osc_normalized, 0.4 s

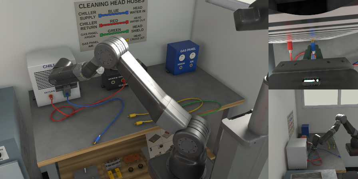R 698 359 63, 38 0 -93, -1 -100 0, 14. Base. Camera -444 474 802, 76 -35 -54, -42 -91 0

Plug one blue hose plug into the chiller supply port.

[0.080, -0.001, 0.002, 0.000, 0.000, 0.000, 0.99, -0.002, 0.000, 0.002]
